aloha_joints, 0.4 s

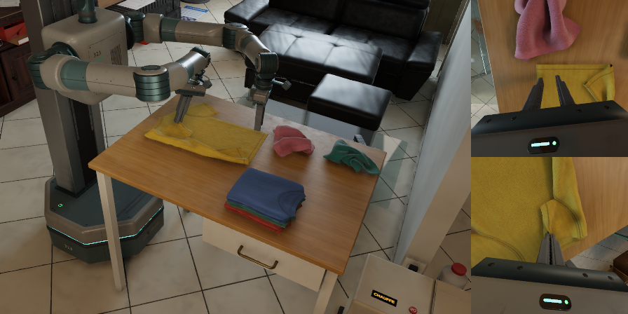R joints 100 2 -98 105 -69 95 -50, 423 32 794, -17 -30 -94, -47 -81 34, 2. L joints 92 23 -83 73 -91 97 -117, 720 140 819, 0 -1 -100, 21 -98 1, 32. Torso joints 505. Base. Camera 1189 -1152 1728, -31 72 -62, 89 45 7
[1.597, 0.400, -1.446, 1.280, -1.587, 1.700, -2.049, 0.25, 1.753, 0.041, -1.715, 1.829, -1.207, 1.660, -0.867, 0.02, 0.505, 0.000, 0.000, 0.000]

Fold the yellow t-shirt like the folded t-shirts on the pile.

[1.610, 0.286, -1.444, 1.284, -1.578, 1.713, -1.712, 0.25, 1.753, 0.041, -1.715, 1.829, -1.207, 1.659, -0.865, 0.00, 0.505, 0.000, 0.000, 0.000]
